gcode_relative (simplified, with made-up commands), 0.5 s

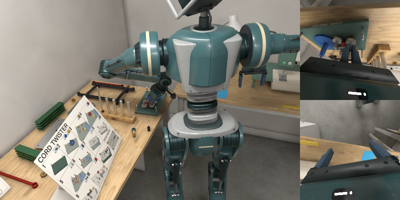R 273 -332 149, 0 0 -100, 0 100 0, 110. L 297 220 68, 32 38 -86, -77 64 0, 9. Base. Camera -903 210 869, 84 2 -55, -3 -100 -7

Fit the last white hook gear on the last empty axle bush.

T2 G91 G1 X-0.7 Y0.7 Z-8.2 A0.0 B0.0 C0.0 S7.6
